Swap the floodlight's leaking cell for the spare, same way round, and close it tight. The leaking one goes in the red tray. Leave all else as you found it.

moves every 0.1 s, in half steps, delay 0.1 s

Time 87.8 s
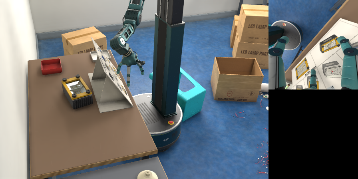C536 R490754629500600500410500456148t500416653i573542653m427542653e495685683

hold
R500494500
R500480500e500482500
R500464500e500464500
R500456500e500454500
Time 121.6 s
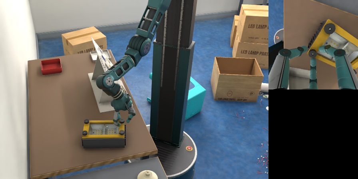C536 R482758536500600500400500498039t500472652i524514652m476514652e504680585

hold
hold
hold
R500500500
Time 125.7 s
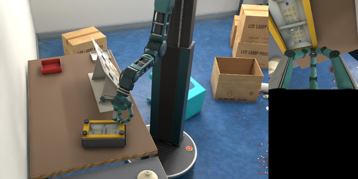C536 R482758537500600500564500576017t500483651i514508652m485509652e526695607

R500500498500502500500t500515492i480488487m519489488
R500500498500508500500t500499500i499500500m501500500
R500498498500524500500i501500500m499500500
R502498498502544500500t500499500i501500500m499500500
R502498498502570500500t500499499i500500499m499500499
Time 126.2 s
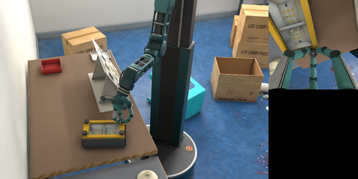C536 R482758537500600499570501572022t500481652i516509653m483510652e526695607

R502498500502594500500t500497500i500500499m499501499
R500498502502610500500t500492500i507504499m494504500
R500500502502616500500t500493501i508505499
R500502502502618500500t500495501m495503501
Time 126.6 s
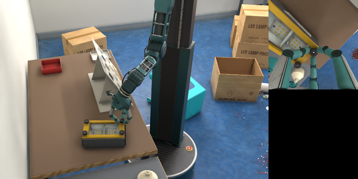C536 R482757536501600499598499520028t500477652i520511653m481511652e526693600

R500502502502618500500i502501500
R498500502504620502500
R498500504504620500500t500499500
R498498504504618500500
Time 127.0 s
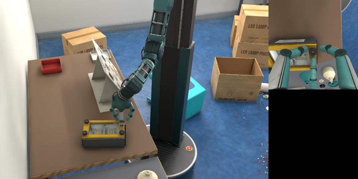C536 R482757536501600498580499440039t500473653i525515652m476514652e521687586

R498498504504618500500
R498498504502616500500
R500498504502616498500
R500500504502616498500
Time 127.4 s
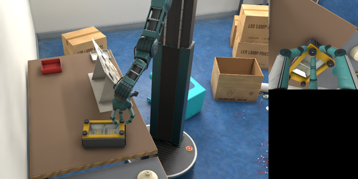C536 R482757536499600499508499400040t500472652i525514652m476514653e511676574

R500498504502616498500
R500498504500616498500
R500500502500616498500
R500500502500616500500
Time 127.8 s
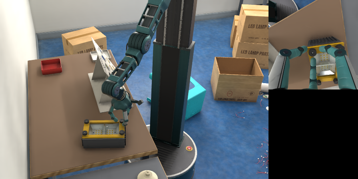C536 R482757536499600500431499428040t500472652i525514652m476514653e503671574

R500500502500616500500
R500502504498616500500
R500502502498616500500
R502500502498616500500
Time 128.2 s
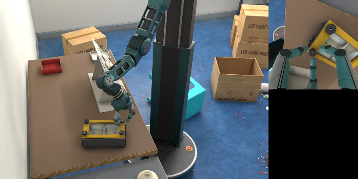C536 R482757536499600501400499503040t500472652i525514652m476514653e504681586

R502500502498616500500
R502502502498616500500
R502502500500614500500
R502504500500600500500
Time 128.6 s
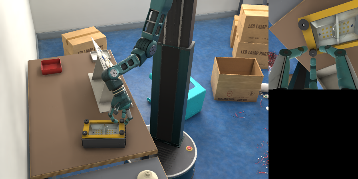C536 R482757537500600500436500577040t500472652i525514652m476514653e513690599

R500506500498580502500
R500504500498550502500
R500502500
hold
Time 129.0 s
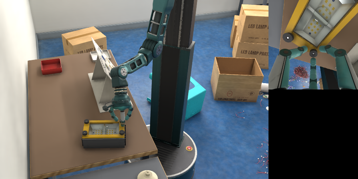C536 R482758537500600500488500599040t500472652i525514652m476514653e521694606

hold
R500500502t500502500i499500500m502499500
R500500504t500505500i496498500m504497500
Rt500505500
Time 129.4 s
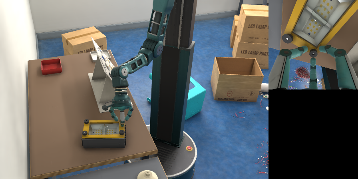C536 R482758537500600500490500599038t500473652i524514652m477513653e521694606

R500500502500498500500t500505500i496498500m505497500
R500500500502482500500t500505500i496498500m505497500
R500500500502458500500t500505500i496498500m505497500
R498498500502426500500t500500499i496498500m505497500
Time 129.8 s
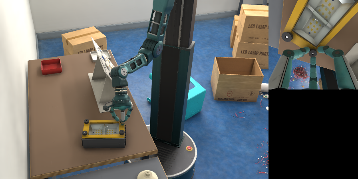C536 R482758537500600500481500598026t500479653i520511652m483510653e520694606

R500498500500400500500t500499500i496498501m501500500
R498498500500386498500i496498500
R498498500500382498500i498499500
R500498498500382498500t500508497i491495495m511494495
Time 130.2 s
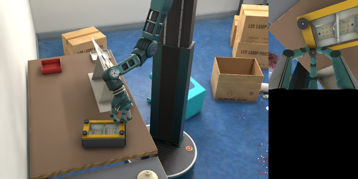C536 R482758537499600500421499561023t500478653i516509653m484509653e513690598

R502500498502384498500t500515493i483490490m520489489
R502500498502384500500t500520489i477487484m525486484
R502498498500384500500t500519490
R502498500500382498500m522487485
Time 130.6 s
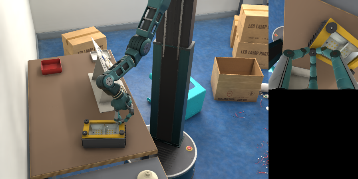C536 R481758537499600500402499482018t500480652i515509652m487507652e504680585

R504498500502382498500i478487486
R504498500502382500500
R504498502502384502500
R504498504502384502500
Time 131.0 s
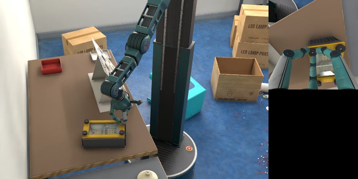C536 R481758536501600500448500415018t500480652i515509652m487507652e502670573

R504498504502384502500
R502498506500382502500
R502498506500382500500
R502498506500382502500
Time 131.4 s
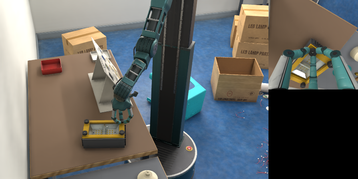C536 R482758536501600500529499404018t500480652i515509652m487507652e512677575

R500498506500382502500
R500498506500382502500
R498498506500382502500
R496498506498382502500
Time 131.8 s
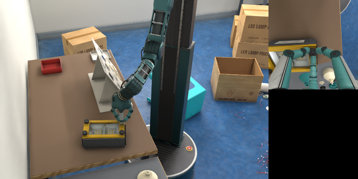C536 R482758536501600501591499458018t500480652i515509652m487507652e521687587

R496498506496382502500i479486486
R496498506496384502500i479486486
R494498504498388502500i479486486
R494500502498404502500i479486486
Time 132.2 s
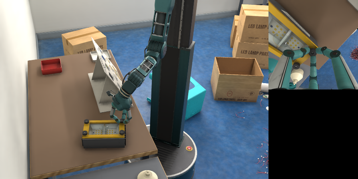C536 R483758537501600502592499539018t500480652i515508652m487507652e526694601

R494500502496422502500i479486486
R492500500496454502500i479486486
R492500500496482500500i479486486
Ri479486486
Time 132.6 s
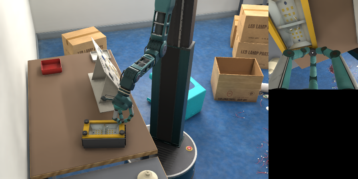C536 R483758537500600501565499576018t500480652i515508652m487507652e526695607

Ri479486486
Rt500515493i483488490m518489489
R494500498498502502500t500506498i493495497m507496497
R494500498500506502500t500499500i501500500m499500500
R494500498500522502500t500499500
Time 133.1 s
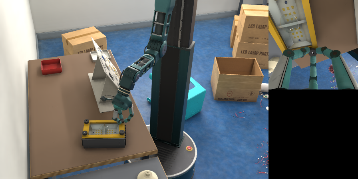C536 R483758537500600501565499576019t500480652i515509652m486508652e526695608

R494500498498540500500t500498499i501501499m500500499
R496498498498568500500i502501499m500500499
R498494498498592502500t500495500i505503500m497502499
R498494496498606502500t500494501i507504501m492505500
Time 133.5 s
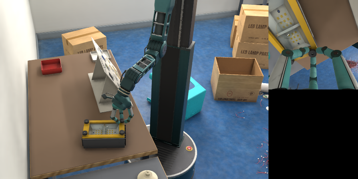C536 R482758538501600501583498556024t500477651i516509651m483510653e526695605

R498496496498614502500t500496501i506504501m491505500
R498498496500618502500m494503500
R498498496500618502500m499501500
R498498496500616502500
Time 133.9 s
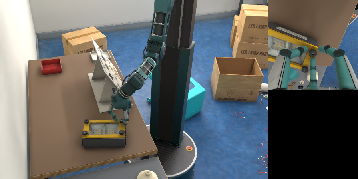C536 R482757537501600500598499480039t500472652i523513652m475515652e524691594

R498500498500616500500
R498498500502618500500
R498498500502616500500
R498498500500614500500
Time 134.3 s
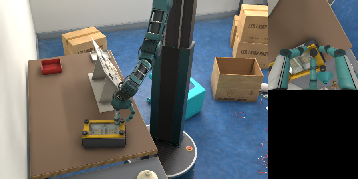C536 R482757537500600500550500413039t500472653i524514652m475514652e516682580

R500500500500616500500
R500500500500616500500
R498498500500616500500
R498500502498616498500
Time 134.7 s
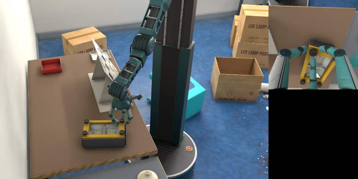C536 R482757537499600501469500405039t500472653i524514652m475514652e506672572

R498500500498616500500
R500500502498616500500
R500500500498616500500
R500502502498616500500
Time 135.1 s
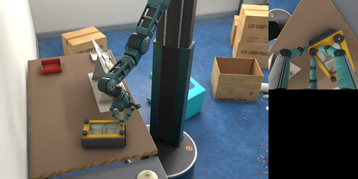C536 R482757537499600501409500459039t500472653i524514652m475514652e502675579

R500500500498616500500
R500500502498616500500
R500500502498616502500
R502502502498616502500
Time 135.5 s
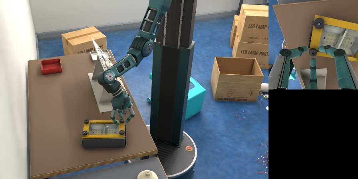C536 R482757537500600501409500541039t500472653i524514652m475514652e508686593

R502502500498616502500
R502504500498604502500
R500506500498584502500
R500504500500552502500
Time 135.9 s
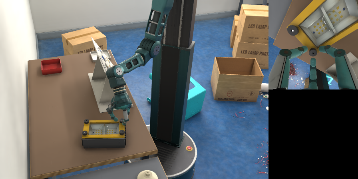C536 R482757537500600501467499594039t500472653i524514652m475514652e518693604

R500502498500522500500
hold
hold
R498500502500500502500t500501500i499500500m501500500
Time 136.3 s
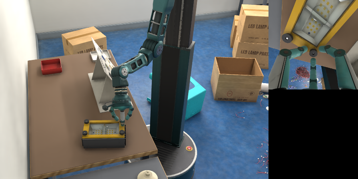C536 R482758537501600500490500599039t500472653i524514652m475514652e521694606

R498500502t500505500i496498500m504498500
R498500502t500505500
R498500500500496500500t500505500i496498500m504498500
R500500500500480500500t500505500i496498500m504498500
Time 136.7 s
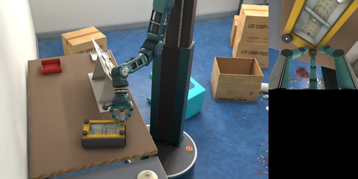C536 R482758537500600500490500599033t500476653i521512652m478513652e521694606

R500500500500458500500t500505500i496498500m504498500
R500498500500426500500t500505500i496498500m504498500
R500498502502400500500t500500499i496498500m504498500
R500500502502386500500i496498500m502499500
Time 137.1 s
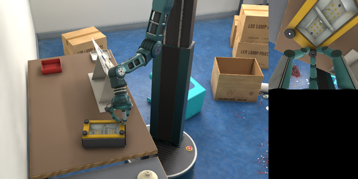C536 R481758537499600500461500592024t500480653i517510652m482510653e518693603

R500500502502384498500t500500499i496497500m500500499
R500498500500384498500t500506498i495497497m505497497
R500498500500384498500t500514495i487492492m514492493
R502498500502384500500t500521490i479488485m521488487
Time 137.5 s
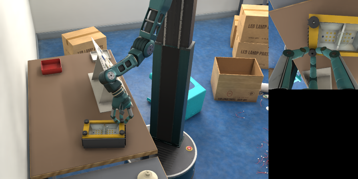C536 R481758537499600500406499533021t500478653i515508653m484509652e508685592

R500498500502384500500t500521489i477486484m522487486
R500498502502384500500m521488487
R500496502502384500500t500520490
R500496502502384500500
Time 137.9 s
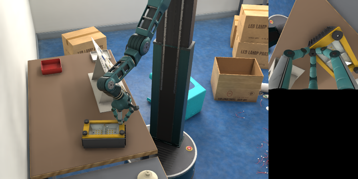C536 R481758537499600499412499452018t500481652i514508652m486508651e502675579

R500498502502384500500
R500498504502384500500
R498498504502384502500
R498498504500382502500
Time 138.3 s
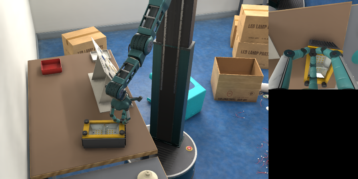C536 R482758537500600500477500403018t500481652i514508652m486508651e507672572

R498498504500384502500
R498498504500384502500
R496498504500384502500
R496498504498382502500
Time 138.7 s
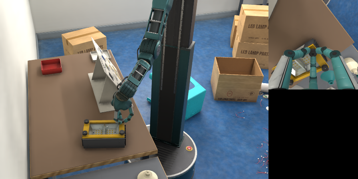C536 R482758537501600500557500418018t500481652i515508652m486508651e517682581

R496498504498382502500
R496498504498382502500
R496498502498384502500t500518491i477486484m522487486
R496498502498386500500
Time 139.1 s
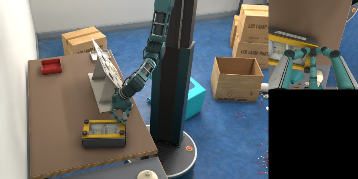C536 R482758537500600501599500488018t500482652i514508652m485508651e524691595

R496498502498388500500
R496498502496404500500
R494498502496422502500
R494498500496454502500
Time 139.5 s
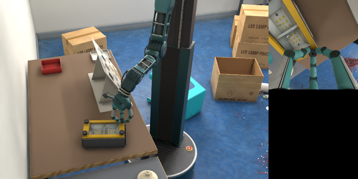C536 R482758537500600502579499561018t500481652i514508652m485508651e526695606

R496498500496482500500
hold
hold
R496498500498502500500t500515493i481489488m519490489
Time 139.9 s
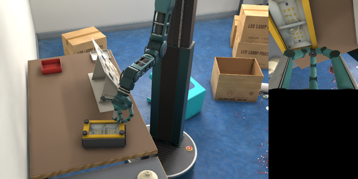C536 R482758537499600501564500576018t500481652i514508652m485509651e526695608

R496498500498506500500t500506498i493496497m508496497
R496498500498522500500t500499500i501500500m500500501
R496498500498544500500t500499500m499500500
R496496500498572500500t500498499i501501499m499500499
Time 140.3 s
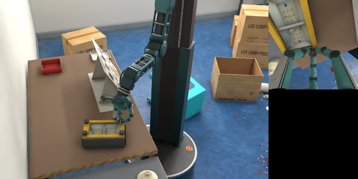C536 R482758537499600501569500572020t500480652i515509652m484509652e526695607

R498496498498594500500i502501500m500500499
R498496496498608502500t500495500i506503500m497502499
R498496494498614502500t500494500i508505500m494503499
R500498496498616502500i507504500m494504499
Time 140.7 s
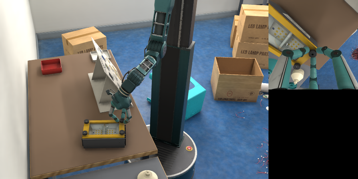C536 R482757538500600501598500519027t500477652i517510652m480511653e526693601

R500498496500616500500t500497500m496502500
R500498498500616500500i502501501
R498498498500616500500m500500501
R500500500500616500500
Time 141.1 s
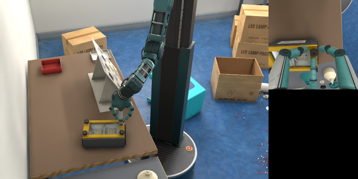C536 R482757537499600500580500440040t500472652i524514652m475514652e521687587

R500500498500616498500
R500498500500616498500
R498498500500616498500
R498498500498616500500
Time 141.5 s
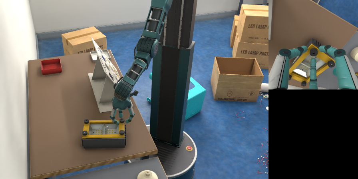C536 R482757537499600500509500400040t500472652i524514653m475514653e511677575

R500498500498616500500
R500500502498616498500
R500500500498618498500
R500502500498618500500
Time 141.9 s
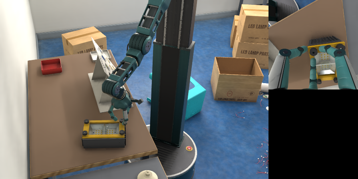C536 R482757537499600501432500427040t500472652i524514653m475514653e503672575

R500500500498616500500
R500500500496616500500
R500500500496616500500
R500502500498616500500
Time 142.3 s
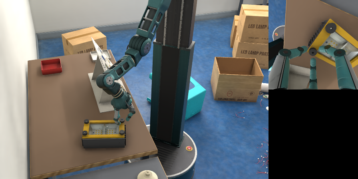C536 R481757537499600501400499502040t500472652i524514653m475514653e505681587

R500500500498616500500
R500500500498616502500
R500502500498614502500
R502504500498600502500
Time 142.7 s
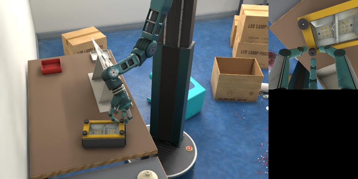C536 R481757537500600501435499576040t500472652i524514653m475514653e513690599

R502506500498582502500
R500504500498550502500
R500502500498520502500
hold
